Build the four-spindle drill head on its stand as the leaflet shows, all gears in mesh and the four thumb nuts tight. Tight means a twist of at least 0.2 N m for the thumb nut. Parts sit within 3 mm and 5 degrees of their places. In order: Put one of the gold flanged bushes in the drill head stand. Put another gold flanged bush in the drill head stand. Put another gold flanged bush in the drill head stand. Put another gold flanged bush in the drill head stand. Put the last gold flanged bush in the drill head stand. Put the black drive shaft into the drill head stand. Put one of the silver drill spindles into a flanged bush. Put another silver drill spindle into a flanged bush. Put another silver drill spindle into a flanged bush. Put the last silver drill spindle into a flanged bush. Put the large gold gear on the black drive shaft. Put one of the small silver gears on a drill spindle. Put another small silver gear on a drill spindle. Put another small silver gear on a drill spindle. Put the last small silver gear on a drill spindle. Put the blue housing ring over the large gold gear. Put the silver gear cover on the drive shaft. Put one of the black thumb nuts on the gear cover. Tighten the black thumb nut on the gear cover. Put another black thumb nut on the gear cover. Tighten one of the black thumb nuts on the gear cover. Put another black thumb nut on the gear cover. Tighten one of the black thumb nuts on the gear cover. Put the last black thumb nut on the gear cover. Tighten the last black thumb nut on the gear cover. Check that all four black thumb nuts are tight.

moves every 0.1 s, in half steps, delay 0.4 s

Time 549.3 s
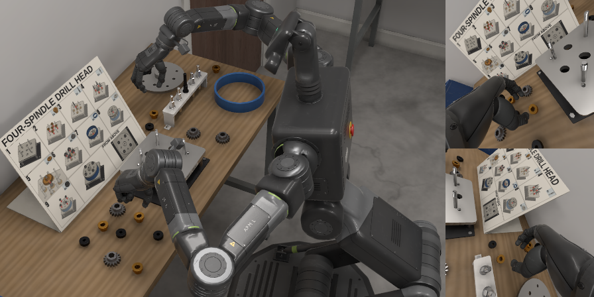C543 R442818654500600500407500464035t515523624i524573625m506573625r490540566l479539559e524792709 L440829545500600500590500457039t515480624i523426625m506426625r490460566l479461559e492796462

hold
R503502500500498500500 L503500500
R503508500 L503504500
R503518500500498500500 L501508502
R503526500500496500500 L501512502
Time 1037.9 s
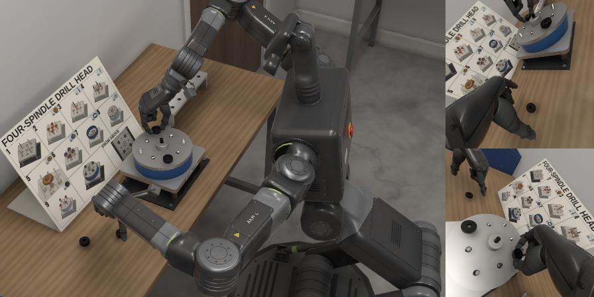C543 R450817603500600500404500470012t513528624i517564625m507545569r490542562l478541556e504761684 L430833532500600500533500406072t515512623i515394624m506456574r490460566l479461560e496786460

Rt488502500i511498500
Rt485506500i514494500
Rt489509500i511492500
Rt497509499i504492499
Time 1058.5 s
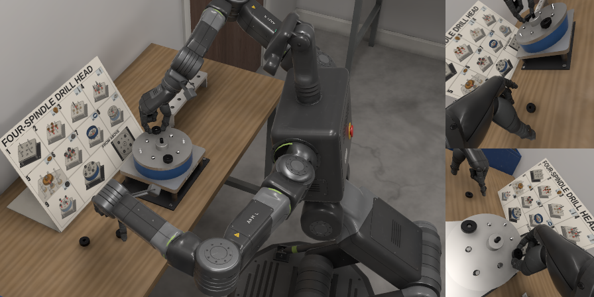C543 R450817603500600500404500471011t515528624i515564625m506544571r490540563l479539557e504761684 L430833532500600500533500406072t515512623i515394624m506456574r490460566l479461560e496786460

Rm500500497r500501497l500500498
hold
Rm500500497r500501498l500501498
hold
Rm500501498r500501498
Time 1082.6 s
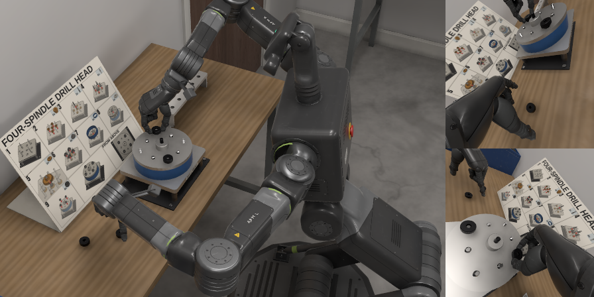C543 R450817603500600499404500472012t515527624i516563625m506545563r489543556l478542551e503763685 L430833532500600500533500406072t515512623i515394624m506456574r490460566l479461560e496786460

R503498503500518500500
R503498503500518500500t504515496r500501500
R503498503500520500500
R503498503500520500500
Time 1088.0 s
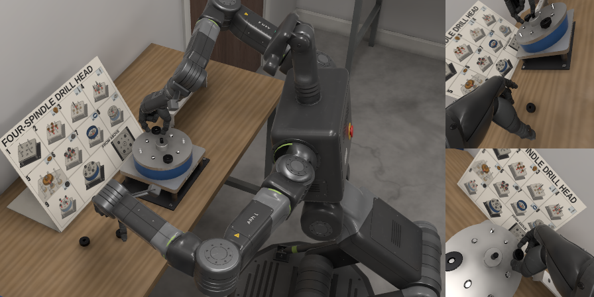C543 R449817602500600498402500521018t516524624i515570626m507543574r490540566l479539560e496763675 L430833532500600500533500406072t515512623i515394624m506456574r490460566l479461560e496786460

R503490503500466500500
R503492503500466500500t500498500i500502500
R504492502500468500500
R504492502500474500500
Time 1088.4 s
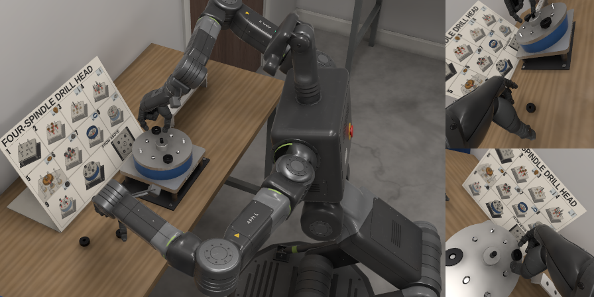C543 R450815603500600499401500514024t515520624i515574626m507543574r490540566l479539560e498763677 L430833531500600500533500406072t515512623i515394624m506456574r490460566l479461560e496786460

R504492502500482500500
R503494503500488500500
hold
R503498503500498500500
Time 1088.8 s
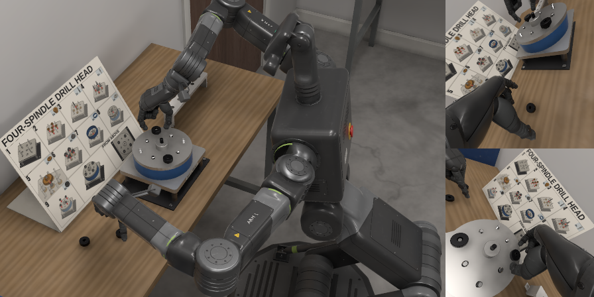C543 R450814603500600500401500490027t515517624i515576626m507543574r490540566l479539560e500765682 L430833532500600500533500406072t515512623i515394624m506456574r490460566l479461560e496786460

hold
hold
R503498500
hold
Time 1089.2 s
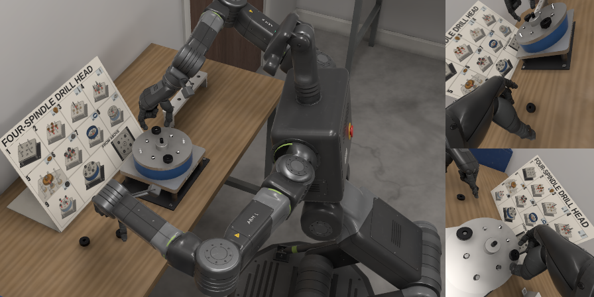C543 R450813603500600500402500480028t515517624i515577626m507543574r490540566l479539560e501766684 L430833532500600500533500406072t515512623i515394624m506456574r490460566l479461560e496786460

Rt500498501i500503500m500500502
Rt500491502i502511502m499502516
Rt500481501i504519501m498518538
Rt500476498i507524498m499549546
Rt500480497i506517497m501558533
Ri505510498m502541512
Rm501521501
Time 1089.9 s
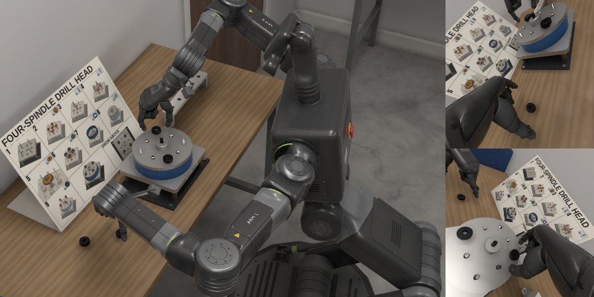C543 R450813603500600500402500480037t515511626i516584627m506543584r490540566l479539560e501766684 L430833532500600500533500406072t515512623i515394624m506456574r490460566l479461560e496786460

Ri501501500
hold
hold
hold
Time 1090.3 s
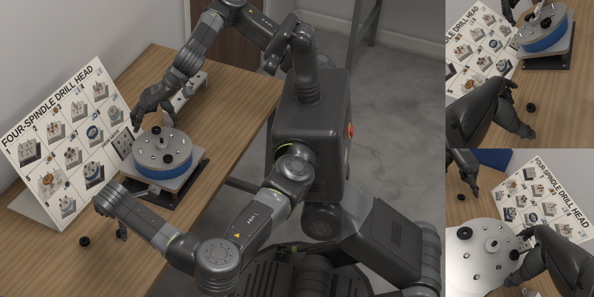C543 R450813603500600500402500480096t515488623i523606624m506600625r490540566l479539560e501766684 L430833532500600500533500406072t515512623i515394624m506456574r490460566l479461560e496786460

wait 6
R503500503t500509502i500496501m500496500
R505502503t500513502i500491501m500491500
R505504503t500515501i500486501m500488500
R503506503t500511500i500488500m500488500
R501506502t500509500i500489500m500488500
R501508502t500511500i500489500m500488500
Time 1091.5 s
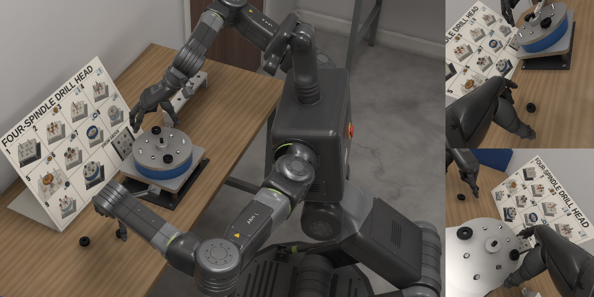C543 R450813603500600500402500480096t515489623i524605625m506605625r490540566l479539560e501766684 L430833532500600500533500406072t515512623i515394624m506456574r490460566l479461560e496786460

R501508502t500513500i500488500m500488500
R501506502t500511500i500489500m500488500
R503504500t500499500i500499500m500496500
Rt501508499i499495500m500495499r500500499l500500499
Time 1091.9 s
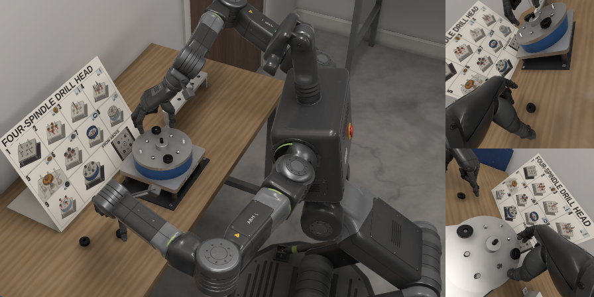C543 R450815603500600500402500480069t515506625i524589625m506590625r490540566l479539560e501767684 L430833532500600500533500406072t515512623i515394624m506456574r490460566l479461560e496786460

R504500502t500501500i500497500m500498500r500500501l500500499
Rt500504500i500495500m500496500r500500501l500501500
Rt500504500i500494500m500496500r500500501l500500501
Ri500494500m500495500
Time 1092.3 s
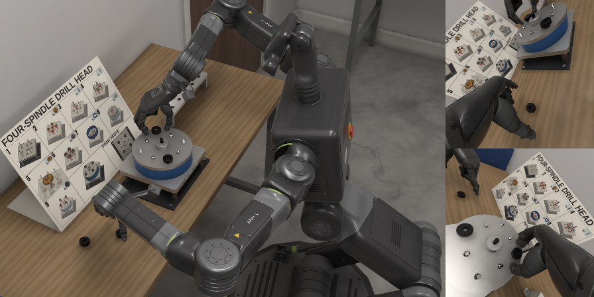C543 R450816603500600500402500480044t515517625i524576626m506576625r490540566l479539560e500768684 L430833532500600500533500406072t515512623i515394624m506456574r490460566l479461560e496786460

Rt500505500i500494500m500495500
Rt500504500i500494500m500495500
Rt500504500i500494500m500495500
Rt500505500i500499500m500495500
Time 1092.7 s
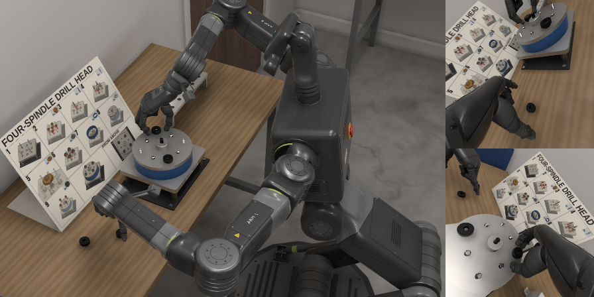C543 R450817603500600500402500480036t515521625i524572626m506573625r490540567l479539560e501768684 L430833532500600500533500406072t515512623i515394624m506456574r490460566l479461560e496786460

Rt500505500m500495500
Rt500505500i500500499m500501500
Rt501513496i499489497m500493497r500500498l500500499
Rt502524491i498483495m500487494r500500497l501500497
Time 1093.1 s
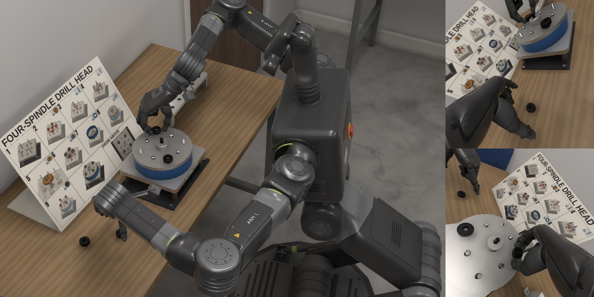C543 R450817603500600500402500480025t515527625i524566626m506567625r490540567l479539560e501768684 L430833531500600500533500406072t515512623i515394624m506456574r490460566l479461560e496786460

R501498502t503526490i497483495m500485494
Rt503527490i497483495m499485494r500500497l501500497
Rt503528489m499485494r500500497l501500497
Rt503528488
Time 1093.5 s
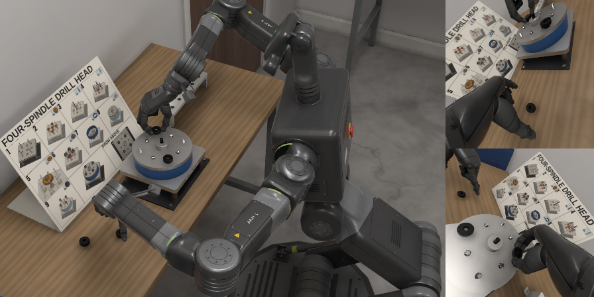C543 R450817603500600500402500480020t515531624i524564625m506566625r490540566l479539559e501768684 L430833532500600500533500406072t515512623i515394624m506456574r490460566l479461560e496786460

Rt503529488i497484494r500500497l500500498
Rt503530487i497483494m500484493l500500498
Rr500501497l500500498
Rt504531486i497483493r500501497l500501498
Rt504532486i496482493m499483492
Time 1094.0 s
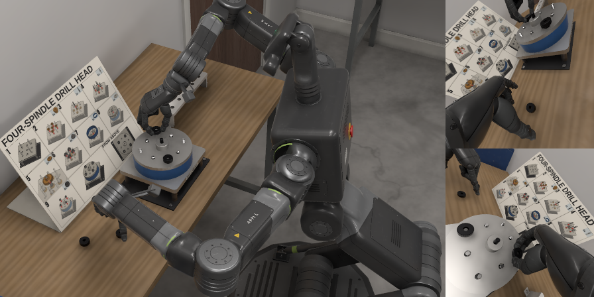C543 R450817603500600500402500480018t515531624i524563626m506564625r490540561l480539555e500768684 L430833531500600500533500406072t515512623i515394624m506456574r490460566l479461560e496786460

Rr500501498l500501499
Rt504533485l500501499
Rr500501499
Rt504534484i497481493m499482492r499501499l500501499
Rt504535484r499502499
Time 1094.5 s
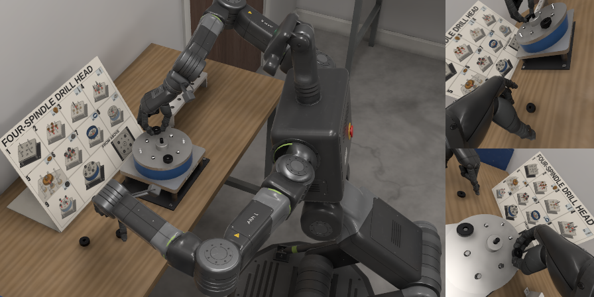C543 R450817603500600500402500480018t515531624i524562626m506564625r490541557l479540552e501768684 L430833531500600500533500406072t515512623i515394624m506456574r490460566l479461560e496786460

hold
Rt505536483i495480492m501481491
Ri495481492
hold
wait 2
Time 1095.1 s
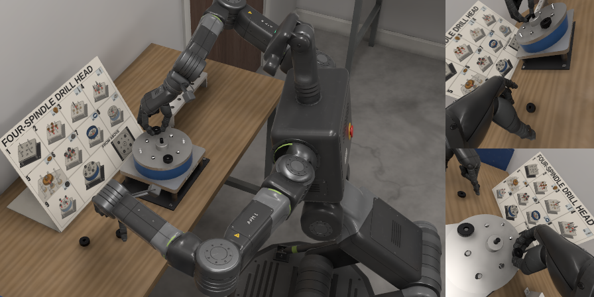C543 R450817603500600500402500480017t515531624i526562625m504564625r490543556l478541551e501768684 L430833531500600500533500406072t515512623i515394624m506456574r490460566l479461560e496786460

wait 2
R504498502500504500500
R504498502500508500500
R504498502500508500500
R504498502500510500500
R503498503501510502500
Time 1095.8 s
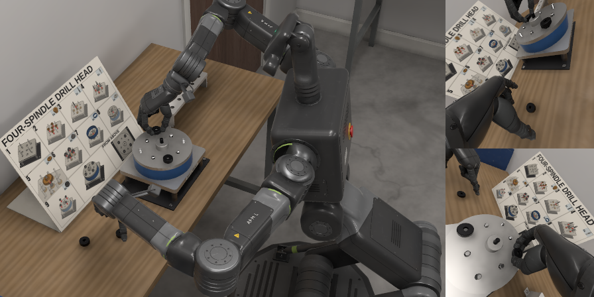C543 R450817603500600500402500480017t517531624i525562625m508564625r490543556l478541551e501768684 L430833532500600500533500406072t515512623i515394624m506456574r490460566l479461560e496786460

R503498503501510502500
R503498503500510500500
R503498503500510500500
R503498503500510500500
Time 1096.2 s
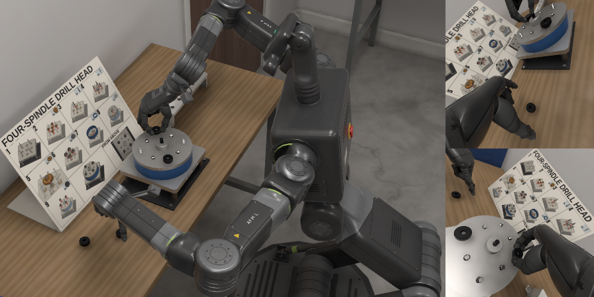C543 R450817603500600500401500487017t516531624i525561625m508565625r490543556l478541551e500768683 L430833531500600500533500406072t515512623i515394624m506456574r490460566l479461560e496786460

R503498503500510500500
R501498504500510500500
R502498506500512500500t506536482i496483493m497479490
R502496506502512499500
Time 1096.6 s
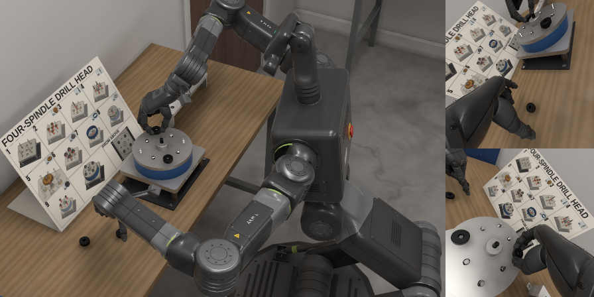C543 R450817603500600500400500493017t515531624i525561625m508565625r490543556l478541551e499767682 L430833531500600500533500406072t515512623i515394624m506456574r490460566l479461560e496786460

R502496506502510499500
R501496507500508500500
Rt509536483
R501496507500506500500
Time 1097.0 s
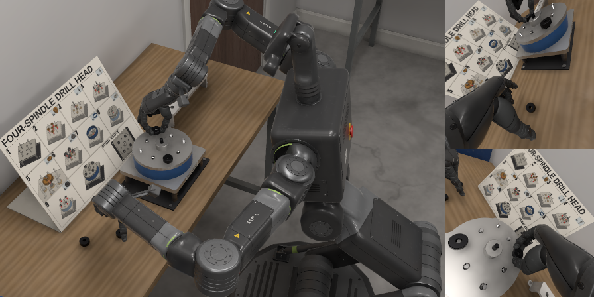C543 R450817603500600500400500500017t513531624i525561625m507565625r490543556l478541551e499766680 L430833531500600500533500406072t515512623i515394624m506456574r490460566l479461560e496786460

hold
R504496507501506502500
R504496507501506502500
R504496507500506500500
